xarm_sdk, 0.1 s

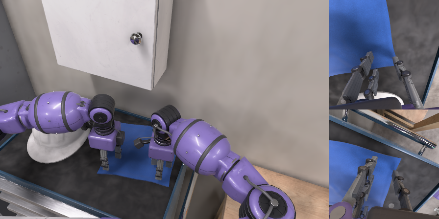R 591 -87 1006, 0 0 -100, -98 -18 0, 46. L 558 100 1005, 0 0 -100, -98 -18 0, 46. Camera 112 -208 1740, 72 19 -67, 33 -94 8
right.set_servo_cartesian([591.4, -87.4, 1005.6, 179.7, -0.1, -79.6])
right.set_gripper_position(308)
left.set_servo_cartesian([557.6, 100.3, 1005.5, 179.9, 0.2, -79.7])
left.set_gripper_position(307)

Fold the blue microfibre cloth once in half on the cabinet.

right.set_servo_cartesian([592.0, -86.0, 1000.6, 179.7, -0.1, -80.1])
left.set_servo_cartesian([558.6, 97.6, 1001.4, 180.0, -0.3, -80.2])
